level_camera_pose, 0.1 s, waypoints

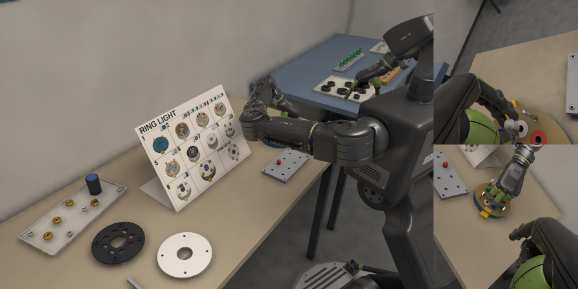R 556 575 1177, -1 100 -1, -98 -1 22, 72, tips 15 -12 123, 15 105 124, 7 44 75, -10 40 66, -21 39 60. L 284 718 1180, 0 100 0, -100 0 4, 7, tips 14 -33 124, 24 -55 126, 6 -55 125, -10 -43 56, -22 -42 51. Base. Camera 1614, -1 55 83, 100 2 0
R639644544499600499402499522072t500500500i500500500m500500500r500500500l500500500 L571679545500600500400500504007t500500500i500500500m500500500r500500500l500500500 B500500500

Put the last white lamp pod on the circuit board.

R639644544499600499403499523072t501500500i500500501 L571680545500600500400500504000t501488497i498508497m500505497r500501501l501501500
